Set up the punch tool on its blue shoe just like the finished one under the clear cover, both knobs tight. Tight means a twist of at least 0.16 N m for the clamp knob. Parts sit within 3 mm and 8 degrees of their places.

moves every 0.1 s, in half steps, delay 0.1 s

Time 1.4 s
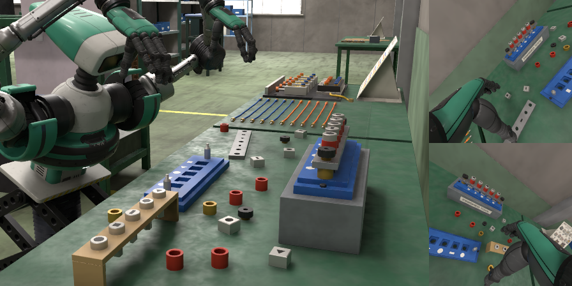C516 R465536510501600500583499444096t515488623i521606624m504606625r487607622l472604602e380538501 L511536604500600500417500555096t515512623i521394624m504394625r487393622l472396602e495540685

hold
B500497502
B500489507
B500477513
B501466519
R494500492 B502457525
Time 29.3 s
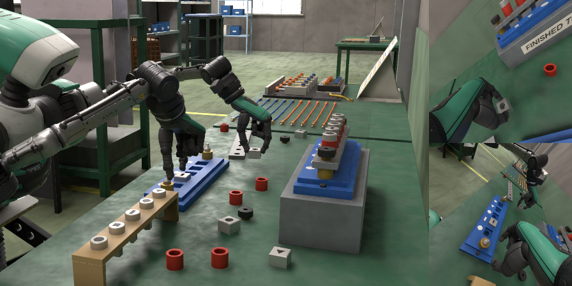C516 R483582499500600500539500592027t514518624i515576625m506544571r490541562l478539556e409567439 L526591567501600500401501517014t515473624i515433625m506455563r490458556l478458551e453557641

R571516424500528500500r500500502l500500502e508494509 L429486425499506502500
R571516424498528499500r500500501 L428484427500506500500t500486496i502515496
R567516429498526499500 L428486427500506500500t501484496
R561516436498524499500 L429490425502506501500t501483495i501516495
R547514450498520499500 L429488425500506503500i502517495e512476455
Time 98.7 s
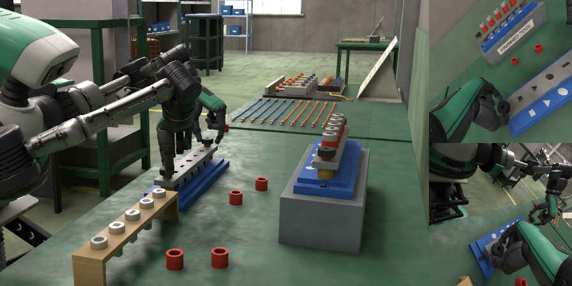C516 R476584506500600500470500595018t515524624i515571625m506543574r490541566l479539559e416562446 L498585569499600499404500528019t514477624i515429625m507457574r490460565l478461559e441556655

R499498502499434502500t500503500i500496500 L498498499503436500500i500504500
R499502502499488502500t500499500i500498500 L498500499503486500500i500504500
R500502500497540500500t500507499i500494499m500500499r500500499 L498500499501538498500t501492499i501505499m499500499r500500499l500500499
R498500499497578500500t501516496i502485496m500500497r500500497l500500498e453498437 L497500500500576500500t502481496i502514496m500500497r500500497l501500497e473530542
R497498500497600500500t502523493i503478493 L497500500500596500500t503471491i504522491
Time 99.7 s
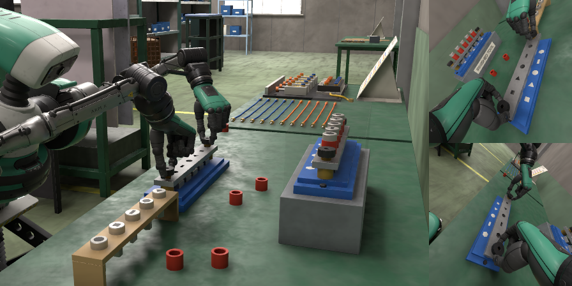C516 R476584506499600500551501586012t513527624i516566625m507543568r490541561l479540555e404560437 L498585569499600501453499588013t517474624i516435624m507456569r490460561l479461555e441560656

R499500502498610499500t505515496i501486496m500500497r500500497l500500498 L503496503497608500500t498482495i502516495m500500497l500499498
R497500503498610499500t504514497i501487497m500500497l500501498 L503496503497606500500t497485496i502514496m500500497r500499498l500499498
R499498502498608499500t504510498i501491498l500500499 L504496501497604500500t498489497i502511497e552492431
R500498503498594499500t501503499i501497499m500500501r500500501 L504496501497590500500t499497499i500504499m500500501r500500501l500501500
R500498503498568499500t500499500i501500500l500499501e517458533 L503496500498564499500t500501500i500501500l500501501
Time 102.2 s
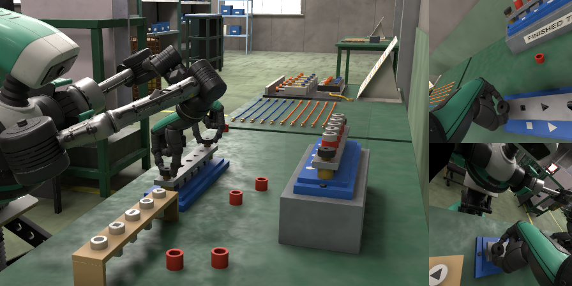C516 R476584506500600500433500575012t515527624i515565625m507543571r490540563l479540557e425562459 L498585569500600500401500487014t513475624i515436624m506457570r490460562l479460556e446548647

R500498500498554499500t501518495i503483495m500500497r500500497l501501498e468496455 L500498500500552500500t504479494m500500497r500500497l500500498
R500500500500582500500t502516495i503485495m500500497r500501497l500500498 L500498497500578500500i503515496m500500497l500500498
R498500499500600500500t501515496i502486496m500500497l500500498 L500498497500598500500t502480495i503514496m500500497r500499497l500499498e473538542
R498500499500608500500t502514496i502487496m500500497r500501497l500500498e427490428 L500498500500606500500t501482495m500500497l500499498
R498500499500608500500m500500497l500501498 L500498500497606500500i501513496
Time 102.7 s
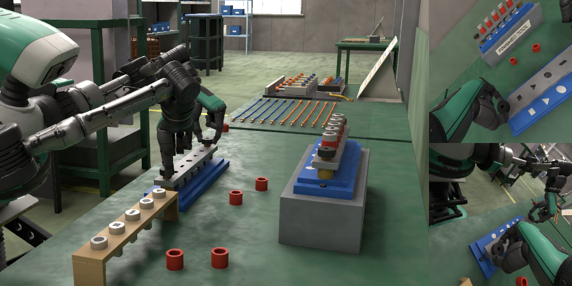C516 R476584506499600499493501600013t514526624i516565625m507543566r490541559l479540553e415561446 L498585569500600501413499549013t515474624i516435625m506457565r490459558l478459553e441555655

R498500499501610498500i502488497m500501498r500501498l500501498 L500498500497604500500t501484496i501512496m500499498r500499499l500499499
R498500499500610497500e437468466 L500498500497604500500t501485496i501512497
R497500500498610499500t503516496i501486496m500501499r500501499 L500496500498606499500t500486496i502511497m500499499r500499499
R499500502500610500500 L502496501500606500500r500499499e543498452
R499500502498608499500 L502496501499606502500t498488497i502511497
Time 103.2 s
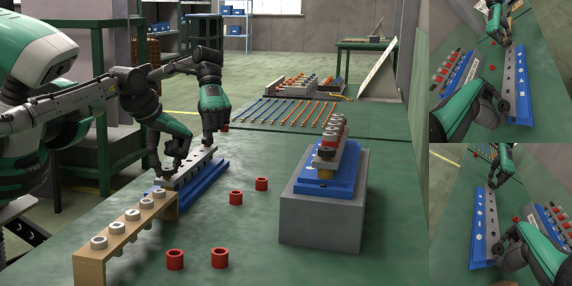C516 R476584506499600500581501559013t513527624i515566625m507545563r490542556l478542551e398554435 L498585569501600500491500600014t517473624i515434625m506456563r490458556l478458551e444560654

R500500500498606499500t504511497i502489497r500501499e505444528 L500496500499604502500t498491498i501509498e553492430
R500500500498592499500t501504499i501496499r500501500 L500498500499590502500t499497499i500503499
R500500500497566500500t500499500i500501500r500499500 L500496500500564500500t500501500i500501500
R499500502497514500500i500502500r500499500 L500498500502514501500t500502500i500500499r500501500
R499500502497462500500t500499500i500502500 L499498502503464503500t500503500i501499500
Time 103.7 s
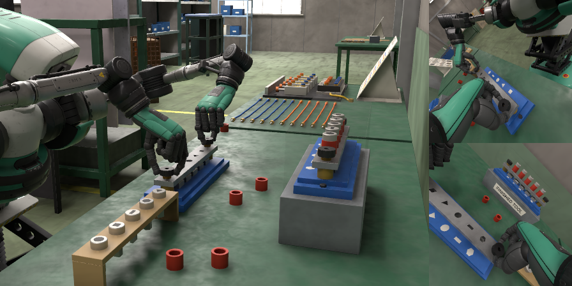C516 R476584506500600501599501487016t513525624i515567625m507545563r490542556l478542551e399543441 L498585569500600499561501579015t517474624i515432625m506455563r490458556l478458551e455559639

R499500502500422500500t500498500i500502500e480536471 L497498500503424500500t500503500i500499500e459500555
R500500500502400501500t500496500i500503500 L497498500503404500500t500504500i500497500
R500498500503392500500t500497500 L496500502502396501500t500504500m500500501r500500501l500500501
R501498498503392500500t501498500i500503500m500499504r500499502l500499503 L499500502499394502500t499503500m500501505r500501502l501502503e447496554
R501498498501392498500m500499506r500499506 L498500499500394500500i500499500m500502507r500501505l500501503
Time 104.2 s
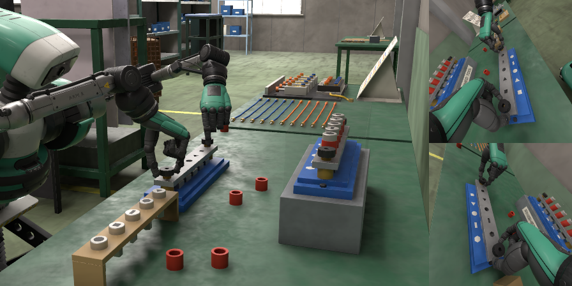C516 R476584506499600500579501561021t513522624i515571625m507545563r490541556l478542551e397552435 L498585569500600501489499599022t517479624i515428625m506455563r490459557l478458552e446560651

R500498500503390500500t502499500m499500507r500499505l501497504e549530523 L497500500500394500500i500499500m500501507l501502505
R500500500503390500500m499500506l501499504 L497502500500394500500t499500500m500500506l500501503
R502500501502390501500t501503500i500499500m500500506r500500505l501499505 L500500500501394498500t499498500i500502500m500499505r500500506l501501505
R499500502502390501500t500504500i499497500 L500500500501394498500t499496500i500504500
R499500502502394501500i500497500e572500576 L500500500501396498500t500496500e523456460
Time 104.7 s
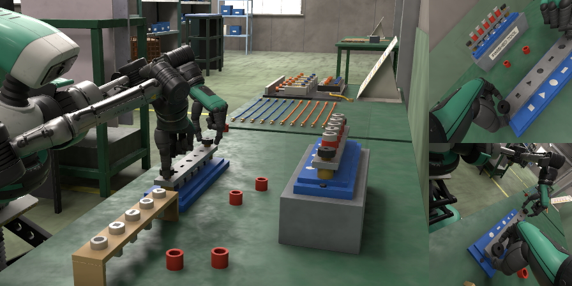C516 R476584506500600500490500599020t515522624i515572625m506543573r490540564l479539558e411561442 L498585569499600500411499546021t515479624i515428625m506457573r491460564l479461558e440557656

R500498500500408500500t500503500i500496500l500500501 L500500500503412500500t500496500i500504500
R500498500497434500500t500503500i500496500 L500498500503436500500t500501500i500504500
R499500502497486500500i500496500 L498500499503486500500t501497500i500503500
R499500502497540500500t500503499i500496499 L498500499503538500500t502488497i501510497m500500498r500500498l500500498
R498498499497578500500t501514496i502486496m500500498r500500498l500501498e452498439 L497500500500576500500t503477494i503519494m500500497r500500497l500500497e474530541
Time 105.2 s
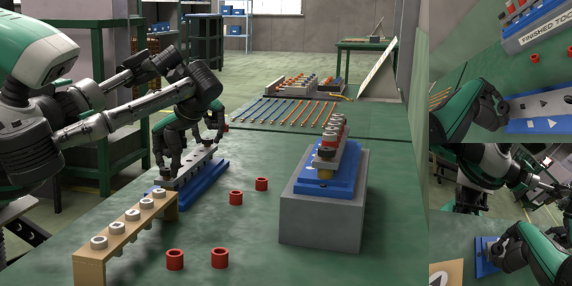C516 R477584507500600500444500583015t515526624i515568625m507544574r490540566l479539560e423561456 L498585569500600500400500500017t515477624i516434625m506456574r491460566l479461560e444549649

R498498499499600502500t503523493i503478493m500500497r500500497l501500497 L499500502500596500500t502477493i503518493m500500497
R498498499500608500500t504524492i503478492m500500497l501500497e425490427 L499498502500604500500t501478493i503518493m500500497r500500497l501500497
R498498499500610500500t505523493m500500497r500500497l501500497 L500498500498606499500t500477493i502520493m500500497r500500497
R497498500500612500500i503480493m500500497r500500497e425474450 L502496501497606500500m500500497l501499498
R497498500500612500500t505521494i503481494m500500497l500500498 L502496501497606500500m500500497r499500497l500500498
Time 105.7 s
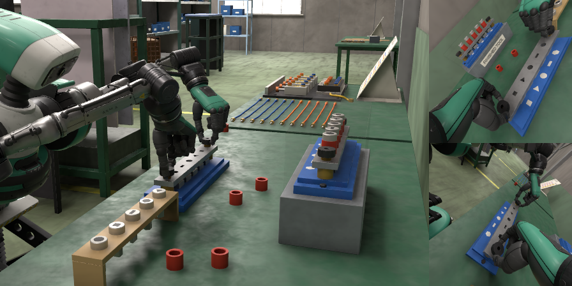C516 R477584506499600499532501595012t513527624i515565624m507544570r491540562l479539556e408560439 L498585569500600501437499578013t517474624i515436624m506456569r491460562l479461555e440558657

R496500502500610497500t505520494i503482494m500500497r500500497l500500498 L502496501497608500500t499479494i503519494m500500497l500500498
R496500502498610499500t505518495i503484495m500500497l500500498e466452497 L503496503497608500500t498481495i503517495m500500497r500500497l500500498e544498453
R497500503500610500500t505516496i503485496m500500497r499501497l500501498 L504496501497608500500t497484496i503516495m500500497l500499498
R497498503498606499500t504512497i502489497 L504496501498604499500t497489497i502511497
R499498504498592499500t501504499i500496499m500500501r500500501l500500501e516446537 L503496500498590499500t499497499i500505499m500500501r500500501l500500501e546492432
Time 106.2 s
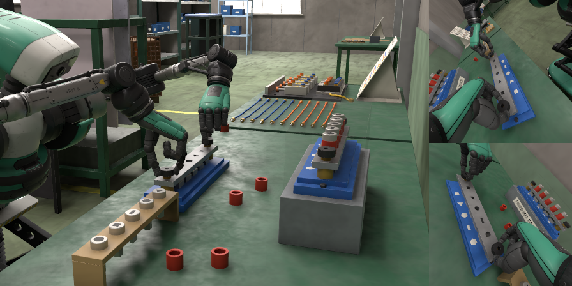C516 R476584506499600501597501523012t513528624i516566625m507544565r490540558l479540553e396549436 L498585569500600501529499596013t518473624i516434625m507456565r491460558l479460552e449559648

R499500504498566499500t500499500i499500500m500500502 L503496500499564502500t500501500i499501500
R500498503498514499500t500499500i499501500 L502496501499514502500t500502500i499500500
R500500503498462499500t501499500i500502500 L500500500502464501500t499503500i500500499
R499500502500424500500t501498500i500502500e482538469 L499498502502426501500t499503500i500499499
R499500502500402500500t501497500i500503500 L499498502502404501500t499505500i500497499m500500502r499500501l500501501e446502567
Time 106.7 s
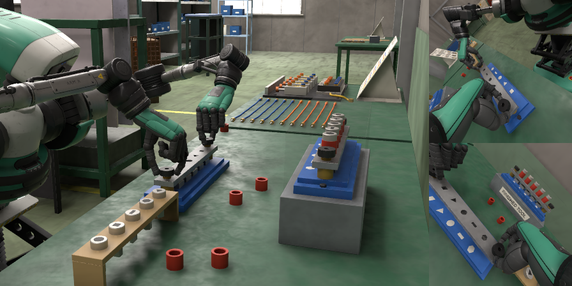C516 R476584506500600500600500508016t512525624i515568625m507544567r491540559l479540554e398544439 L498585569500600501544500590017t518475624i515431625m507456566r491460559l479460553e454559641

R500498500503392500500 L497500500500396500500t498504500i500496500m500501503r499500503l500500502
R500498500503390500500t501497500i500502500m500500502r500500502l500500502 L497500500500394500500m500502504r500500504l500500502
R501500498503392500500t501498500i500502500m500500505l501499502 L498502499500394500500t498501500m500500506r500500504l500500502
R501500498502392501500t501499500m499500505l501499503 L498500499500394500500r500499503l500500502e469490524
R500500500502390501500t501499500m499500504r500500502 L498500499500394500500r500500502
